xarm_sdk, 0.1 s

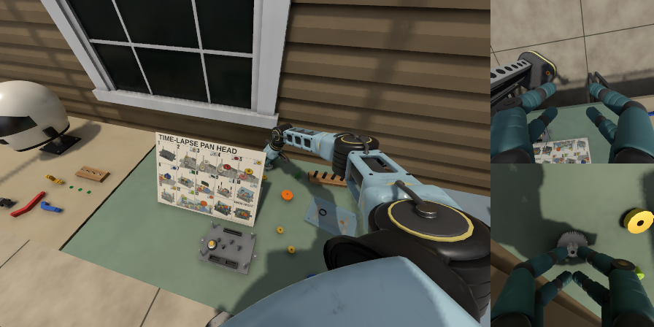R 583 -431 27, 26 6 -96, -22 98 0, 9, tips 19 -12 131, 19 13 131, -19 8 129, -19 -7 129. L 236 472 372, 0 0 -100, 82 57 0, 40, tips 19 28 131, 19 -28 131, -19 -28 131, -19 27 131. Base. Head -30 48. Camera 121 -39 676, 58 -33 -74, -50 -87 0
right.set_servo_cartesian([583.1, -431.4, 26.7, -179.9, 15.6, -167.3])
right.set_gripper_position(70)
right.move_thumb(18.9, -12.3, 130.5)
right.move_index(18.6, 13.2, 130.6)
right.move_middle(-18.6, 7.5, 128.6)
right.move_ring(-18.6, -7.5, 128.9)
left.set_servo_cartesian([235.9, 471.5, 371.8, 179.9, 0.1, 124.9])
left.set_gripper_position(304)
left.move_thumb(18.6, 28.1, 131.2)
left.move_index(18.6, -28.1, 131.3)
left.move_middle(-18.6, -28.1, 131.3)
left.move_ring(-18.6, 27.5, 131.2)
base.move(0.0, 0.0, 0.0)
head.move(-30.0, 48.0)

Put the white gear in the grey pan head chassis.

right.set_gripper_position(0)
right.move_thumb(18.9, -8.4, 129.1)
right.move_index(18.6, 6.2, 128.2)
right.move_middle(-18.6, 4.9, 127.7)
right.move_ring(-18.6, -4.4, 127.9)
left.set_servo_cartesian([235.8, 471.5, 371.8, 179.8, 0.2, 124.9])
left.set_gripper_position(307)
left.move_thumb(18.6, 27.8, 131.2)
left.move_index(18.6, -28.5, 131.3)
left.move_middle(-18.6, -28.5, 131.3)
left.move_ring(-18.6, 28.6, 131.3)
